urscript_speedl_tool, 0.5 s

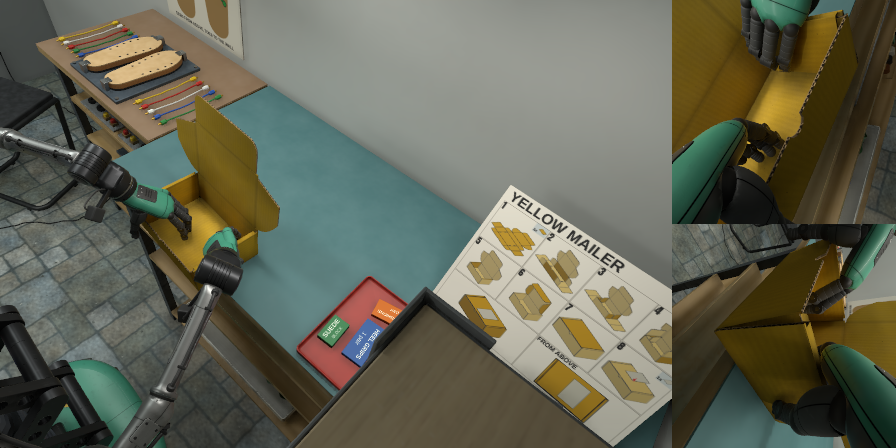R -134 795 544, 42 81 40, -70 0 72, 15, tips 15 48 123, 21 79 126, 4 76 125, -12 78 122, -27 83 109. L -319 804 611, -10 100 0, -98 -9 -16, 89, tips 15 5 124, 21 -99 125, 4 -98 126, -13 -99 122, -28 -99 105. Base. Camera 826, 7 76 64, 100 -10 0

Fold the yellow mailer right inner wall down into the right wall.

speedl(in_tool([0.000, 0.000, 0.000, 0.00, 0.00, 0.00]), a=5) # right
rq_move(255) # right
set_thumb([0.002, 0.006, -0.003]) # right
set_index([0.000, 0.000, 0.000]) # right
set_middle([0.000, -0.002, 0.000]) # right
set_ring([0.000, 0.001, 0.002]) # right
set_little([0.000, 0.000, 0.000]) # right
speedl(in_tool([0.000, 0.000, 0.000, 0.00, 0.00, 0.00]), a=5) # left
rq_move(17) # left
set_thumb([0.000, 0.000, 0.000]) # left
set_index([0.000, 0.000, 0.000]) # left
set_middle([0.000, 0.000, 0.000]) # left
set_ring([0.000, 0.000, 0.000]) # left
set_little([0.000, 0.000, 0.000]) # left
set_base([0.000, 0.000, 0.000])
